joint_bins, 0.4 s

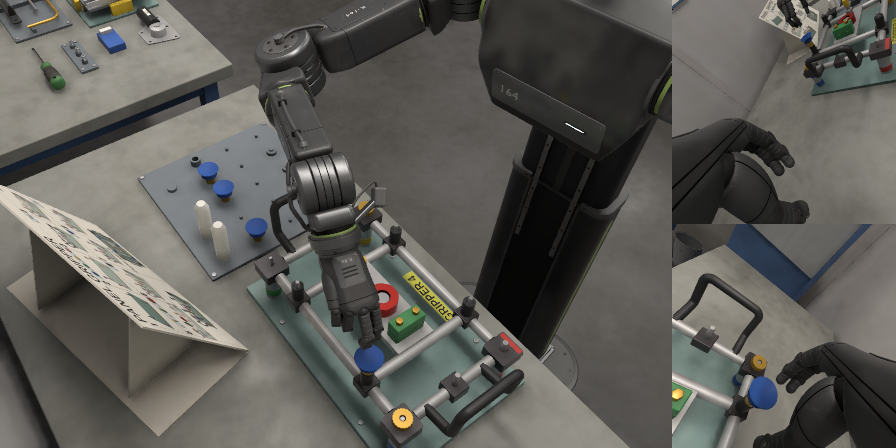R joints 71 28 -73 93 77 -61 -7, 534 10 201, 0 0 -100, 38 92 0, 50, tips 12 8 105, 20 71 106, 5 71 106, -8 34 55, -18 33 50. L joints 119 91 -122 82 123 -69 -66, 435 508 234, 0 0 -100, -64 77 0, 32, tips 12 -17 104, 20 -61 106, 5 -62 105, -8 -34 55, -18 -33 50. Torso joints 830. Base. Camera 891 315 943, -47 -46 -76, -71 70 1

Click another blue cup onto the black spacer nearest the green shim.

122 185 145 169 148 120 121 161 128 128 128 128 128 128 128 128 128 128 128 128 128 128 128 128 128 128 127 129 128 127 102 128 128 128 128 128 128 128 128 128 128 128 128 128 128 128 128 128 128 128
